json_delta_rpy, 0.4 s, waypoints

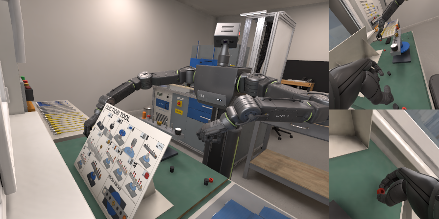R 691 -336 856, 0 0 -100, 99 12 0, 12, tips 12 27 104, 20 51 105, 6 52 105, -9 35 52, -18 34 47. L 440 211 982, -21 -15 -96, -57 82 0, 17, tips 14 -19 90, 14 -60 92, 5 -37 62, -8 -34 55, -18 -33 50. Base. Camera 998 533 1273, -66 -70 -27, -74 67 8

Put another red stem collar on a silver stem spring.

{"right": {"position": {"x": -90.7, "y": 76.8, "z": 90.4}, "rotation": {"roll": 0.5, "pitch": -0.5, "yaw": 20.2}, "grip": 0.00, "thumb": {"thumb_x": 0.3, "thumb_y": 4.1, "thumb_z": -0.7}, "index": {"index_x": -0.4, "index_y": -1.9, "index_z": -0.5}, "middle": {"middle_x": -0.1, "middle_y": -1.3, "middle_z": 0.2}, "ring": {"ring_x": -0.1, "ring_y": 0.1, "ring_z": -0.2}, "little": {"little_x": 0.3, "little_y": 0.1, "little_z": 0.0}}, "left": {"position": {"x": -0.3, "y": -0.3, "z": 0.3}, "grip": 0.20, "thumb": {"thumb_x": -0.8, "thumb_y": 0.5, "thumb_z": 0.0}, "middle": {"middle_x": 0.0, "middle_y": -0.1, "middle_z": -0.4}, "ring": {"ring_x": -0.1, "ring_y": -0.1, "ring_z": -0.1}, "little": {"little_x": -0.2, "little_y": 0.0, "little_z": -0.3}}, "base": {"forward": 0.0, "left": 0.1, "turn_left": 0.0}}
